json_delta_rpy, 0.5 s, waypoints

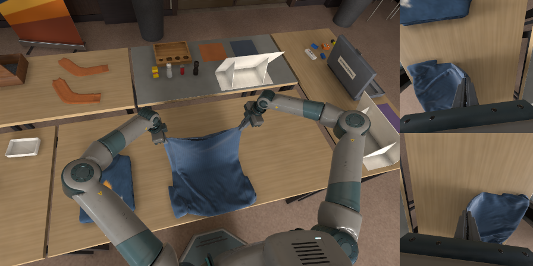R 684 -206 263, 5 21 -98, -100 -1 -6, 3. L 684 214 267, 6 -21 -98, 100 0 6, 3. Base. Camera 158 228 1253, 47 -18 -86, -23 -97 7

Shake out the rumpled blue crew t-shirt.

{"right": {"position": {"x": 56.5, "y": -1.9, "z": -56.9}, "rotation": {"roll": -3.3, "pitch": 0.5, "yaw": -0.2}, "grip": 0.00}, "left": {"position": {"x": 58.8, "y": 3.4, "z": -58.7}, "rotation": {"roll": 3.0, "pitch": 0.7, "yaw": 0.3}}, "base": {"forward": 0.0, "left": -0.1, "turn_left": 0.0}}
